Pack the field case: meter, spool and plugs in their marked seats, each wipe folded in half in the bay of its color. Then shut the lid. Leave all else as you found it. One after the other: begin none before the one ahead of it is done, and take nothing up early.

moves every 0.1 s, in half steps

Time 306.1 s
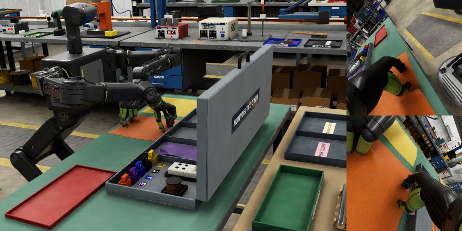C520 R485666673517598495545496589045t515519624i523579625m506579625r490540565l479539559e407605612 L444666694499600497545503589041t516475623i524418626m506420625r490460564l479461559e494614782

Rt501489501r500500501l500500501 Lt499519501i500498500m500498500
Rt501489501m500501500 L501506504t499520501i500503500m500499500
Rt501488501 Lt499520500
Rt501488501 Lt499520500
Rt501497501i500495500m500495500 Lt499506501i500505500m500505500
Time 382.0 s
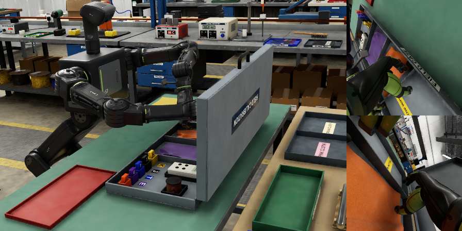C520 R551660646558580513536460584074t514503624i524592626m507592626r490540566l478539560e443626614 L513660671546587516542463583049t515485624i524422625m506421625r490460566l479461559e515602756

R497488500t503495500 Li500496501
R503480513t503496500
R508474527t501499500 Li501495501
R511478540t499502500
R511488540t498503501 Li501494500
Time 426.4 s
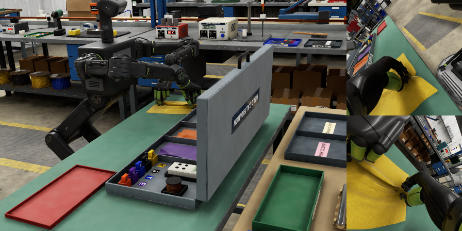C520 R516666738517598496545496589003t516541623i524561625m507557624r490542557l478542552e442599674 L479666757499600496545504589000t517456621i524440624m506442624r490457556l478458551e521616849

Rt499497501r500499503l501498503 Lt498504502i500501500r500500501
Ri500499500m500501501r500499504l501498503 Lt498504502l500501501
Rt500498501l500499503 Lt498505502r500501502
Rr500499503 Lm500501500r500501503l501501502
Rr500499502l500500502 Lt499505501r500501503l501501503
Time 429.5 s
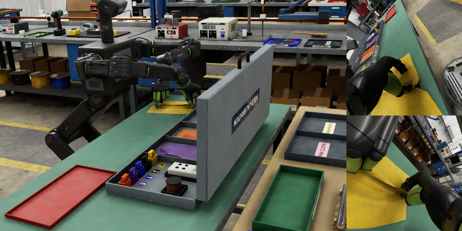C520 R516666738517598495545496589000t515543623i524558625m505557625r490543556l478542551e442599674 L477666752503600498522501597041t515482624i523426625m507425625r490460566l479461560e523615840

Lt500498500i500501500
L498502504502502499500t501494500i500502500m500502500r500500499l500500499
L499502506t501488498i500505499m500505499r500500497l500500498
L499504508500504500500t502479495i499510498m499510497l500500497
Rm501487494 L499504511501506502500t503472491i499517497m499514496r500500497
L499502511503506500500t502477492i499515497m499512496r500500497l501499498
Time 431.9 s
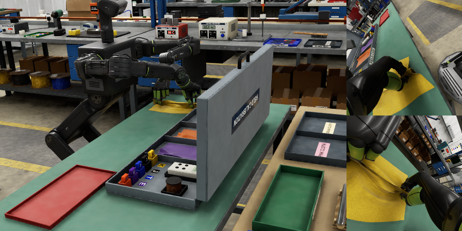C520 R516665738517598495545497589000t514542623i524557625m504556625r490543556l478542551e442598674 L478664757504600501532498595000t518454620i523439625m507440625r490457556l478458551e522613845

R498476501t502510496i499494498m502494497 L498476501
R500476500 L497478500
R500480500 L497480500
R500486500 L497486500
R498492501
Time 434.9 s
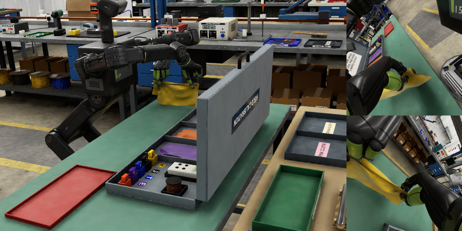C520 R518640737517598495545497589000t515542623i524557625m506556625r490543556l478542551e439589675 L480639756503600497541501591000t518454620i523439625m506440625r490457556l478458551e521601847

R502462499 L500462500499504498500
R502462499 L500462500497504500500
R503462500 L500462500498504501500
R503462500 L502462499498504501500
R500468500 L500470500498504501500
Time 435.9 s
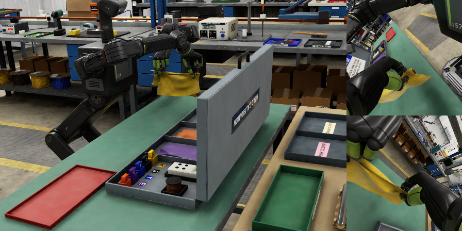C520 R519628737517598495545497589000t515542623i524557625m506556625r490543556l478542551e439584677 L481628756504600494546503589000t518454620i523439625m505441625r490457556l478458551e521597846

hold
hold
hold
hold
hold
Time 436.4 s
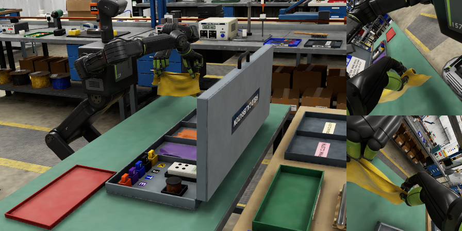C520 R519628737517598495545497589000t515542623i524557625m506556625r490543556l478542551e439584677 L481628756504600494545503589000t518454621i523439625m505441625r490457556l478458551e521597846

hold
hold
hold
hold
hold
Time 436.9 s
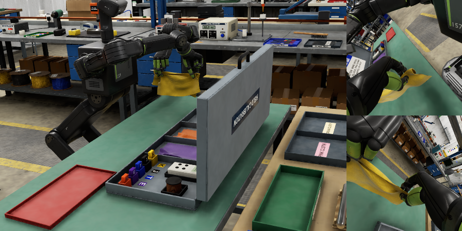C520 R519628737517598495545497589000t515542623i524557625m506556625r490543556l478542551e439584677 L481628756504600494545503589000t518454621i523439625m505441625r490457556l478458551e521597846

hold
hold
B502498500
B510490500
B522480500
B533470500
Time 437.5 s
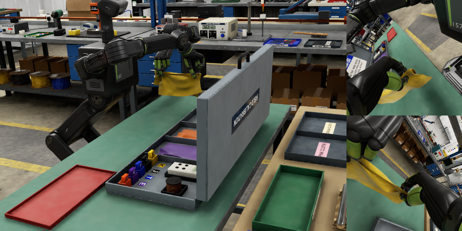C520 R521627731517598494545497589000t515542623i524557625m506556625r490543556l478542551e441584671 L483627750504600494545504589000t518454621i523439625m505441625r490457556l478458551e523597841

R503504485 B539465500
B539464500
B535467500
B526475500
B515487500
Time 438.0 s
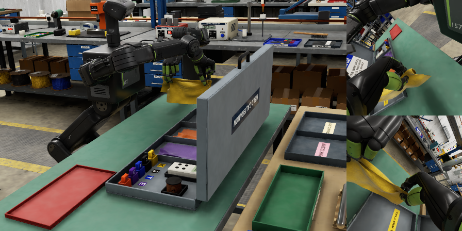C520 R530628706517599496545496589000t515542623i524557625m506556625r490543556l478542551e450584647 L492628725503600495545503589000t518454621i523439625m505441625r490457556l478458551e532597817

hold
hold
hold
hold
hold
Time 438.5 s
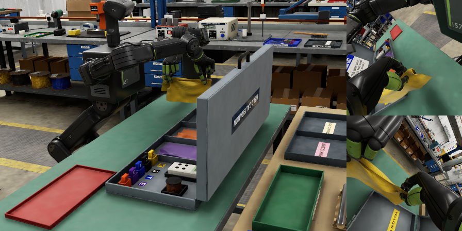C520 R530628707517598495545497589000t515542623i524557625m506556625r490543556l478542551e450584646 L492627726504600494545504589000t518454621i523439625m505441625r490457556l478458551e532597816

hold
hold
hold
hold
hold
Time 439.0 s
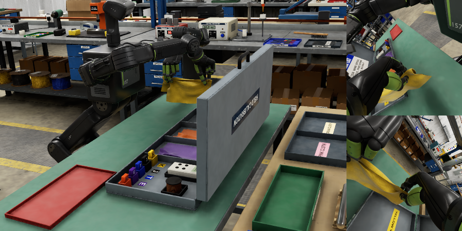C520 R530628707517598495545497589000t515542623i524557625m506556625r490543556l478542551e451584646 L492628725504600494546503589000t518454621i523439625m505441625r490457556l478458551e532597816

hold
hold
hold
hold
hold
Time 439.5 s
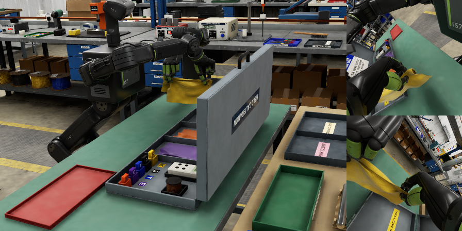C520 R530628706517598495545497589000t515542623i524557625m506556625r490543556l478542551e451584646 L492628725504600494545503589000t518454621i523439625m505441625r490457556l478458551e532597816

hold
hold
hold
hold
hold
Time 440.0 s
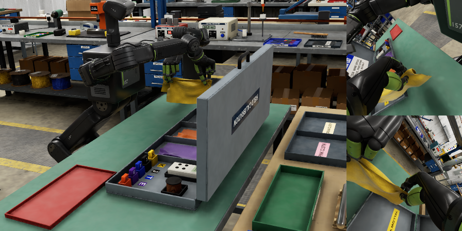C520 R530628706517598495545497589000t515542623i524557625m506556625r490543556l478542551e451584646 L492628725504600494545503589000t518454621i523439625m505441625r490457556l478458551e532597816

hold
hold
hold
hold
hold
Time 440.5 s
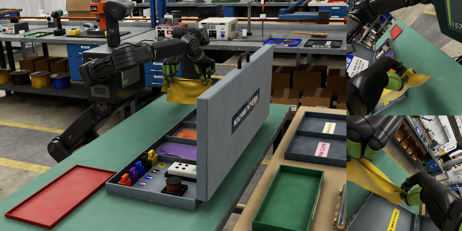C520 R530628706517598495545497589000t515542623i524557625m506556625r490543556l478542551e451584646 L492628725504600494545503589000t518454621i523439625m505441625r490457556l478458551e532597816

hold
hold
hold
R513498497500500497500 L515500496502500499500
R531500491502500496500 L531500491503500498500
R552502485503500495500 L552500485506500498500
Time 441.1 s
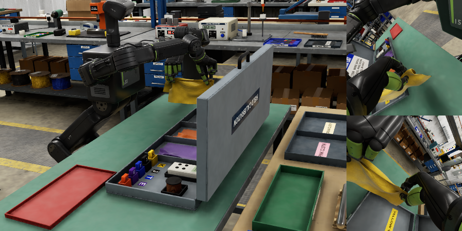C520 R532628706518598495545496589000t515542623i524557625m506556625r490543556l478542551e452585647 L495628725504600495545503589000t518454621i523439625m505441625r490457556l478458551e533598815

R565502482504500492500 L566500481506500498500
R569502478503502490500 L572502478508500497500
R569502478503502490500t502513495i498493497m500493497 L572502481506500495500
R569500478503500490500t501512496i498494498 L569502481506500495500e501498479
R569502478503500490500 L571502480506500495500e501496476
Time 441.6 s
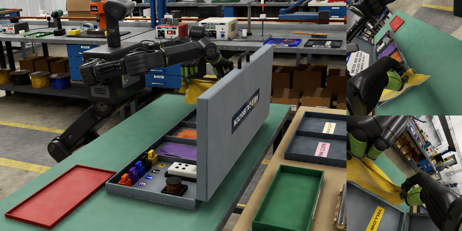C520 R553629700525597499545489589000t515542623i523557625m507556625r490543556l478542551e462592653 L515629719507600502546495589000t518454621i523439625m505441625r490457556l478458551e533599810

R570504475503502490500t502515494i499492497m499492496 L571502480506500495500e502498470
R570502475504502489500t502513495i499493497m499493497 L569504478506500495500e501500466
R567504478504500489500t502515494i499492497m499492496 L567506478508500497500e500500462
R563506480503500490500t501513495m499493497 L563506480506500495500
R552512485503502490500t501510496i499494498m499494497 L552512485506498495500
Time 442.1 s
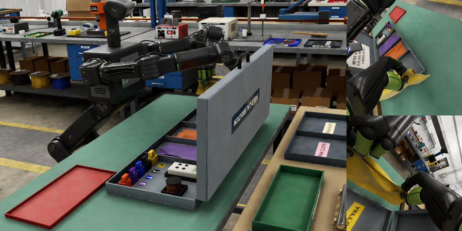C520 R570630694532595502544483588000t515542623i524558625m506557625r490543556l478542551e474598668 L532630714509599508546489588000t518454621i523439625m505441625r490457556l478458551e534599801

R540524489502502493500 L540522489506498495500
R524532491503502495500 L525530493506500495500
R512536498503502495500 L512536496506500495500
R501536494503502495500 L501538494506500495500i498516495
R494534492505500496500 L494536489508500497500
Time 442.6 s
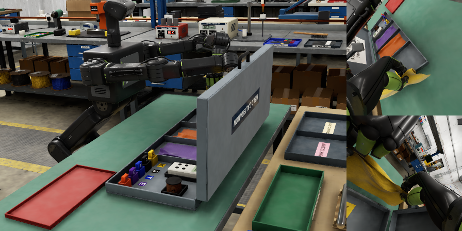C520 R579639693537593505544478587000t515542623i524558625m506557625r490543556l478542551e479605676 L541639712513598514544482588000t518455621i524440625m505442625r490457556l478458551e534602796

R488530484505500496500 L490532485508500497500
R485524478505500496500 L487524480505500496500t500481491i497516494
R481518469505500496500 L482518471505500496500e495496468
R478514466506500498500 L480514465505500496500
R477510465 L479512463505500496500m500513494
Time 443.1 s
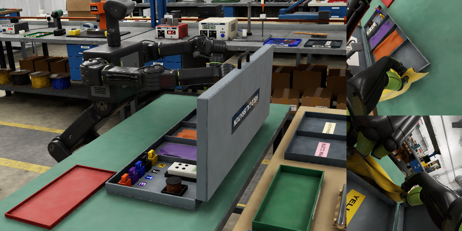C520 R576646686540591509543472586000t515542623i524558625m506557625r490543556l478542551e475610666 L538646706516597520544475586000t518455621i524440626m505442625r490457556l478458551e533602789

R478514466503500498500 L481514467505500496500
R480514468503500498500 L482512468503500498500
R481514469504500499500 L480514468503500498500
R480516472 L481516469
R482518471502500499500 L483518472502500499500
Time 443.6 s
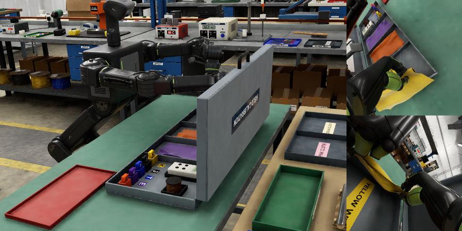C520 R571650677541591512543469585000t515542623i524558625m506557625r490543556l478542551e470614659 L534650696518596523543471585000t518455621i524440626m504443625r490457556l478458551e530603779

R483518472502500499500 L483518475502500499500
R482518474502500499500 L483516475502500499500
R483518475 L483516475502500499500
R486516476 L484516477502500499500
R487514480 L485516478
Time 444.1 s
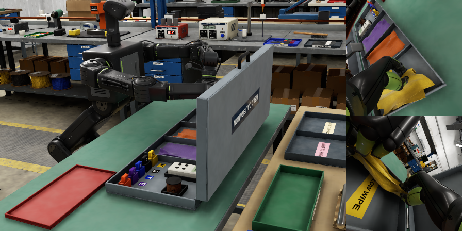C520 R567656670542590513543468585000t515542623i524558625m506557625r490543556l478542551e467617655 L530655689519595525543469585000t518455621i524440626m504443625r490457556l478458551e527606771

R487512480500500500500 L488514482
R487512480 L488512482e489502476
R487512480 L488512482t501480490
R486512483 L486512483
R488510484 L489512483
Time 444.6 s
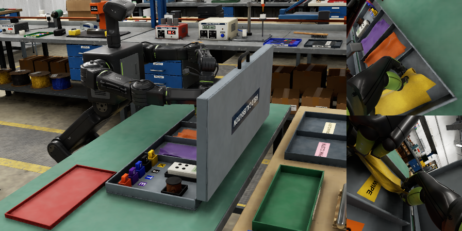C520 R564660664542590513543468585000t515542623i524558625m506557625r490543556l478542551e464620653 L527659684519595525543469585000t518455621i524440626m504443625r490457556l478458551e525607765

R490512487 L492512486
R494506492 L494506492
R496502498 L496502498
hold
Li497516493
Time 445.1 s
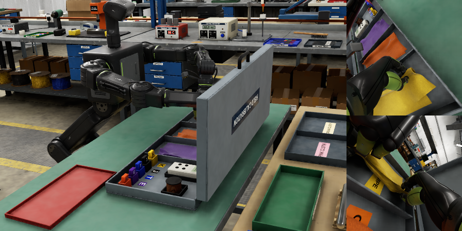C520 R563662661542590513543468585000t515542623i524558625m506557625r490543556l478542551e464621652 L525662681519595525543469585000t518455621i523440626m504443625r490457556l478458551e523608763

hold
Lt501480491i498516494
L497496500t500487494i499512495m501509495r500501502l500501501
L496494498t498503500i500503498m502500498r500501504l501501503
L496492498t497518503i500492500m502490500r500503507l501502507
L496490498t497515503i500495500m501492501r500502507l500502504
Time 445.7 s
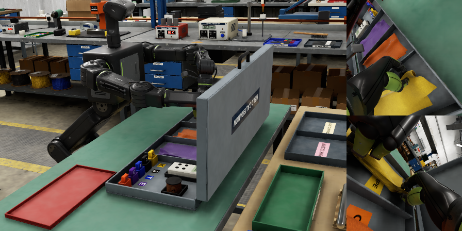C520 R563662661542590513543468585000t515542623i524558625m506557625r490543556l478542551e464621652 L525661680519595525543469585004t516460622i523441625m506441624r490459560l479459554e523608762

L496488498t499524503i500483501m500482502r500501505l500501502
L496486495t500508501i500495500m500495501r500500502l500500502
L496484498t500511500i500490500m500490500r500500502
L496480501t500501500i500498500m500497500
L498474504t500506500i500493500m500493500l500500501
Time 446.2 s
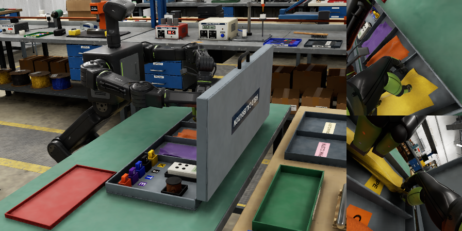C520 R563662661542590513543468585000t515542623i524558625m506557625r490543556l478542551e464621652 L524657679519595525543469585040t515481625i524426625m507425625r490460566l479460558e522606761

L499470506i500497500m500497500
L498472514501502494500t500505500i500495500m500496500
L497476522501504489500l500501501
L499484534501508482500
L501490543501510476500e517472538
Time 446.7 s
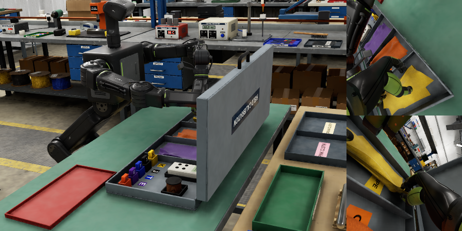C520 R563662661542590513543468585000t515542623i524558625m506557625r490543556l478542551e464621652 L525651684530592525543464583050t515486625i524420625m507421626r490460566l478461560e524602765

L501496550502510473500
L501498553500510472500l501500500
R497498502 L499498554500512472500
L500496551500512472500
L501498543501508476500
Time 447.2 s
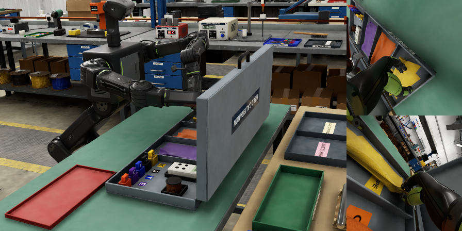C520 R563662661542590513543468585000t515542623i524558625m506557625r490543556l478542551e464621652 L526651697555581521540453578050t515486625i524420625m507421626r490460566l479461560e528595777

L499498531502506483500
L498498517
hold
L500496503500500500500
hold
L498498501
L497508500
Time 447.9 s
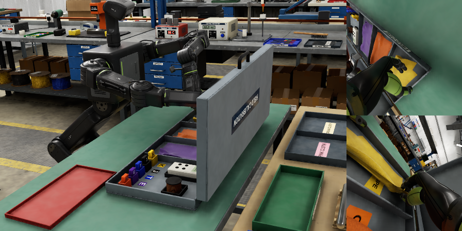C520 R563662661542590513543468585000t515542623i524558625m506557625r490543556l478542551e464621652 L526650700560578520539450577050t515486625i524420625m507421626r490460566l479461560e529593780

L497518500
L498528501e501510494
L498534501
L497528500
L498518501
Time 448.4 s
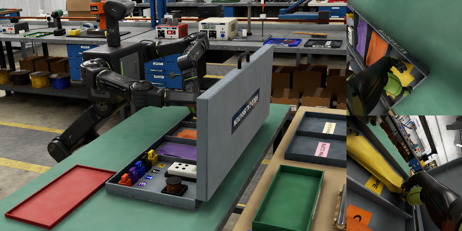C520 R563662661542590513543468585000t515542623i524558625m506557625r490543556l478542551e464621652 L526657700559578520539450577050t515486625i524420625m507421626r490460566l479461560e529596779

L500510503
L500506503
L501502504
L503500508
L507500512i501499500
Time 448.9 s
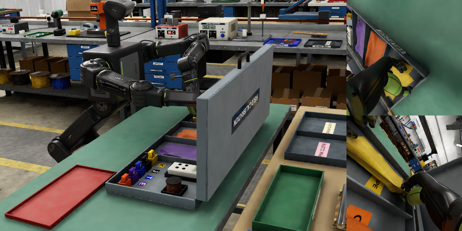C520 R563662661542590513543468585000t515542623i524558625m506557625r490543556l478542551e464621652 L526659700560578520539450577050t515486625i523422625m507421626r490460566l479461560e529597779

L508500514
L510502515
L508500514i501498500
L510500515
L511500514i501497501
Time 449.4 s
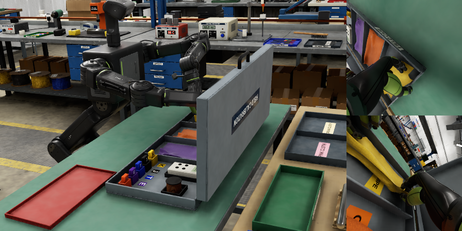C520 R563662661542590513543468585000t515542623i524558625m506557625r490543556l478542551e464621652 L529659703559578520539450577049t515486625i524422625m507421626r490460566l479461560e531598783

L511500514
L508500514i500497501
L508502514i500496500
L507502512
hold
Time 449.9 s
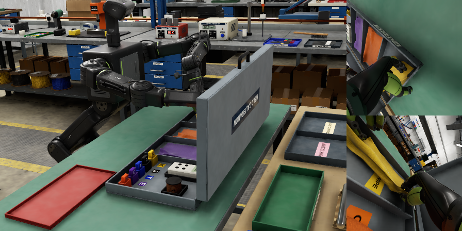C520 R563662661542590513543468585000t515542623i524558625m506557625r490543556l478542551e464621652 L531659706559578520539451577050t515486625i523421625m507421626r490460566l479461560e531598786

hold
Li501497500
hold
Li502496500
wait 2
R497496500m500494497
R496496498t501505498i499497499m500497498r500499502l500499501
R495494497t500492501i500505500m501506500r500498506l501499503
R495490497t500490501r500499506l501498507
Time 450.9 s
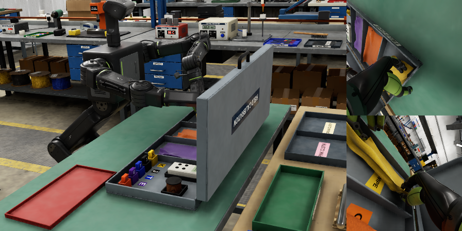C520 R563662661542590513543468585002t515541623i524558625m506557625r490542558l478541552e464621652 L531659706559578520539451578050t515486625i524421625m507421626r490460566l479461560e531598786

R495486494t500476501i500517500m500519500r500498508l500499505
R495482494t500481501m500515501l500499502 Li501496501
R495482497t500487500i500511500m500511500l500500502
R494480499t500498500i500502500m500501500
R494474499t500498500i500502501m500501500
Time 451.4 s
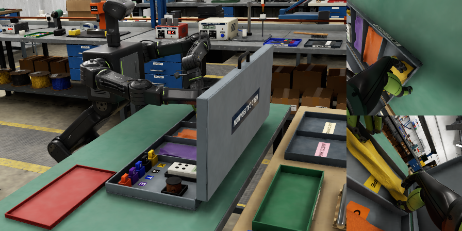C520 R562658659542590513543468585041t515519624i524575625m506575625r490540566l478540558e463619651 L531659706559578519539451578050t515486625i524421626m507421626r490460566l479461560e531598786

R493468501i500502500m500502500l500500501
R491466502503500500500i500502500
R488470507t500501500i500499500m500499500
R479476519506498501500t500501500m500499500
R467484529508498501500i499500500
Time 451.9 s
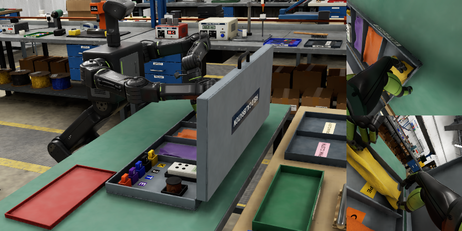C520 R559650660541590515542466584042t515518625i524575625m506575625r490540566l478540559e459616647 L531659706559578519539451578050t515486625i524421626m507421626r490460566l479461560e531598786

R457492539511496501500t500506499i500498499m500498499l501500500
R449498545514496502500t500504500i500496500m500496500l501500501
R447500549517496502500t501508499i500496500m500497500l501500500 Li502496500
R447500552517496502500t500503500m500497500l500500501
R447500552517496502500t500502500
